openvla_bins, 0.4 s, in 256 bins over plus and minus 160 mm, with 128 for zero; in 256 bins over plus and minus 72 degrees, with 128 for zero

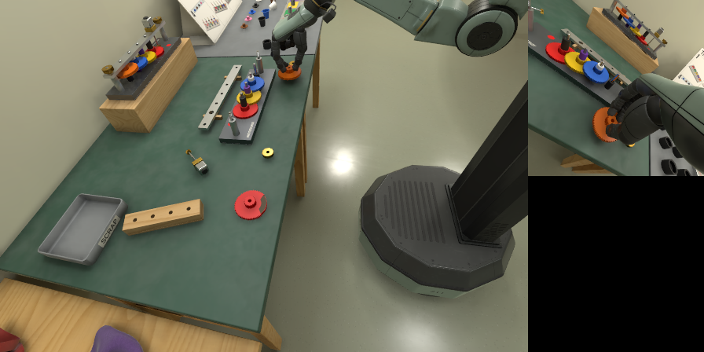R 78 -344 818, 10 60 80, -97 -12 21, 14, tips 19 38 149, 31 72 150, 8 69 150, -13 50 69. Base. Camera 1310, -15 -61 -78

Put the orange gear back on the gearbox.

120 115 104 128 128 128 1 128 128 128 128 128 128 128 128 128 128 129 127 128 128 128
